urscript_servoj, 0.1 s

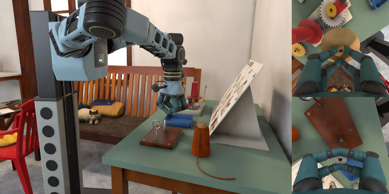R joints 109 50 -120 114 -85 71 106, 431 -195 71, 0 0 -100, -69 72 0, 0, tips 19 -3 108, 19 2 108, -19 3 108, -19 -3 108. L joints 109 47 -108 109 -79 82 -83, 450 173 140, 0 0 -100, -80 -61 0, 10, tips 19 14 131, 19 -12 130, -19 -4 130, -19 6 130. Torso joints 652. Base. Camera 408 -947 304, -9 97 -21, 100 9 0
servoj([1.8998, 0.8749, -2.1006, 1.9902, -1.4864, 1.2343, 1.8523]) # right
rq_move(255) # right
set_thumb([0.019, -0.003, 0.108]) # right
set_index([0.019, 0.002, 0.108]) # right
set_middle([-0.019, 0.003, 0.108]) # right
set_ring([-0.019, -0.003, 0.108]) # right
servoj([1.9043, 0.8174, -1.8907, 1.9044, -1.3845, 1.4317, -1.4528]) # left
rq_move(231) # left
set_thumb([0.019, 0.014, 0.131]) # left
set_index([0.019, -0.012, 0.130]) # left
set_middle([-0.019, -0.004, 0.130]) # left
set_ring([-0.019, 0.006, 0.130]) # left
set_torso([0.652])
set_base([0.000, 0.000, 0.0000])

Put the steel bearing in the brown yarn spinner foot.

servoj([1.9073, 0.9338, -2.1211, 2.0496, -1.5189, 1.2317, 1.8591]) # right
set_thumb([0.019, 0.001, 0.105]) # right
set_index([0.019, -0.004, 0.103]) # right
set_middle([-0.019, -0.004, 0.103]) # right
set_ring([-0.019, 0.004, 0.103]) # right
servoj([1.9049, 0.8176, -1.8904, 1.9058, -1.3845, 1.4319, -1.4515]) # left
rq_move(255) # left
set_thumb([0.019, -0.001, 0.124]) # left
set_index([0.019, 0.011, 0.118]) # left
set_middle([-0.019, 0.018, 0.117]) # left
set_ring([-0.019, -0.017, 0.117]) # left
set_base([0.000, 0.000, -0.0001])
